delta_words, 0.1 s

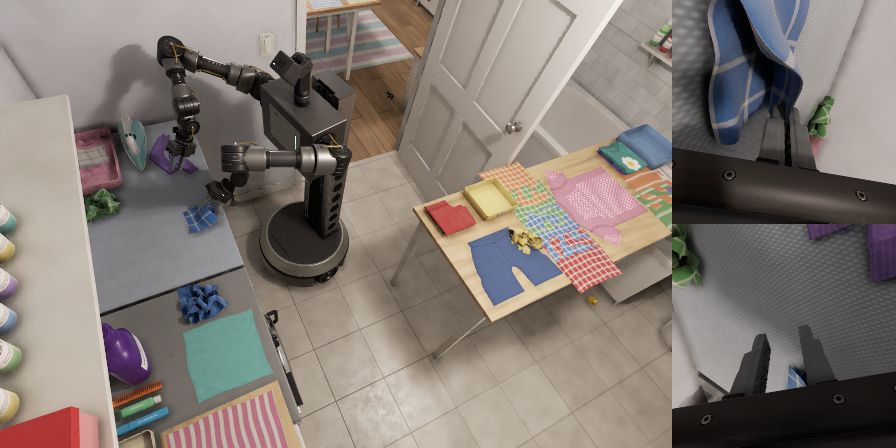R -573 1282 1122, -36 85 -39, 57 53 63, 30. L -450 1349 978, -79 49 -37, -45 -87 -21, 2. Base. Camera 2238, 8 83 56, 100 -9 0

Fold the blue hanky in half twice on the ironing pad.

R right 0 L right 10 down 8 away 6 tipaway 2 cw 1 tipright 4 open 1 B500500500
